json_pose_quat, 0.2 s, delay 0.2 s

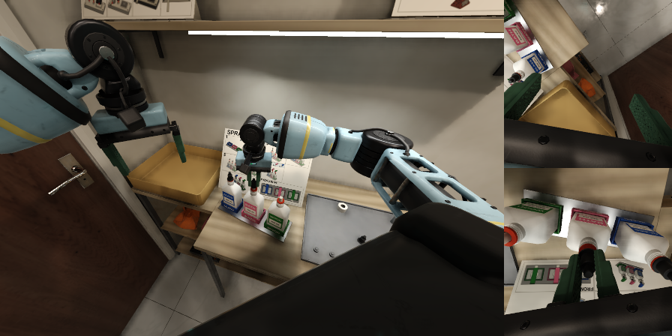R 503 -197 209, 0 0 -100, 46 89 0, 17. L 467 61 405, 0 0 -100, 0 100 0, 110. Base. Camera 108 -32 640, 71 -29 -65, -37 -93 0
{"right": {"position": [0.503, -0.197, 0.209], "rotation": [0.000, -0.238, -0.971, 0.000], "gripper": 0.017}, "left": {"position": [0.467, 0.061, 0.405], "rotation": [0.001, -0.001, 1.000, -0.001], "gripper": 0.110}, "base": [0.000, 0.000, 0.000]}

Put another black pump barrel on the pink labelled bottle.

{"right": {"position": [0.503, -0.198, 0.199], "rotation": [-0.001, -0.237, -0.971, 0.000], "gripper": 0.000}}
